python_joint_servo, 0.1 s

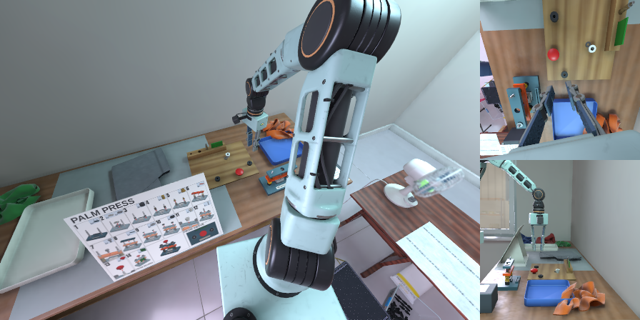R joints 25 32 24 103 -16 49 -107, 513 -54 184, -1 0 -100, 92 40 -1, 30. Torso joints 406. Base. Camera -5 119 736, 62 -13 -78, -21 -98 0
arm.servo_j([0.432, 0.551, 0.414, 1.800, -0.282, 0.857, -1.866])
arm.gripper.move(0.030)
torso.move(0.406)
base.move(0.000, 0.000, 0.000)

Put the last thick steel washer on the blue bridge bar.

arm.servo_j([0.346, 0.609, 0.424, 1.726, -0.315, 0.872, -1.837])
